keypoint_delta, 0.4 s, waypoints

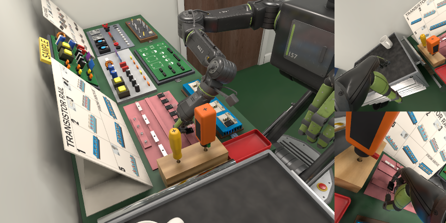R 21 598 547, 0 100 0, -95 0 -30, 24, tips 17 19 107, 16 73 108, 6 44 65, -10 41 58, -21 41 53. L 244 307 293, 0 100 0, 87 0 49, 96, tips 15 12 123, 21 -106 124, 4 -106 125, -13 -107 122, -28 -104 102. Base. Camera 1431, -7 68 73, 100 10 0

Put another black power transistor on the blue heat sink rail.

R564473531485500498514500504t500504499i501496499m500501499r500500500l500500500 L500500500501500500501500500 B500500500
